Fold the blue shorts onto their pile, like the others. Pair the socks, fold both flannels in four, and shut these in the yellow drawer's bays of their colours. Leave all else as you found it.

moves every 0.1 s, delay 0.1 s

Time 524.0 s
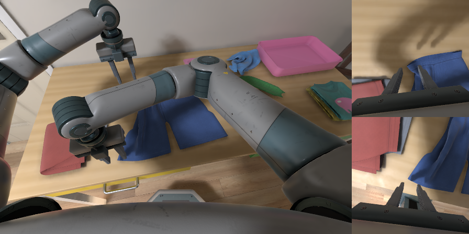C557 R448638294500600500596500527044e524580332 L448627375500600500595500533053e383575323 E500557

R507506512500512500500 L512522492500487500490
R506507510500512500500 L510523494500487500500
R505509507500512500500 L507522496500488500500
R503510504500510500500 L504522497500490500500
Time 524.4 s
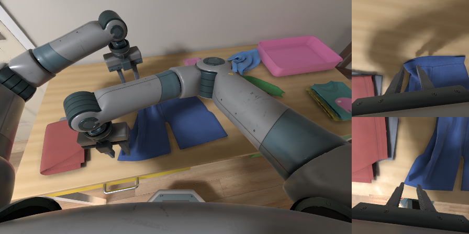C557 R450641298500600500599500510044e527582332 L452636373499600500587501549043e385581322 E500557

R502512501501508500500 L503522499501492500500e502510496
R501513499501506500500 L502521499501494500500
R501513499500504500500 L501518499500496500504
R501511499500503500500 L501515499500497500500
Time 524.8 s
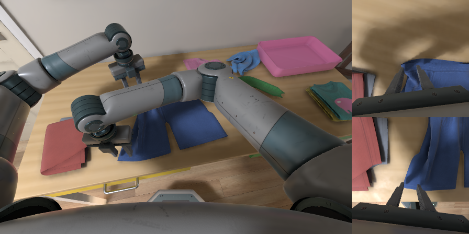C557 R451646299500600500600500502044e528586331 L452644373499600500583500556043e386585321 E500557

R501508499 L500511500500498500500
R501505499 L501506500501499500497
hold
hold
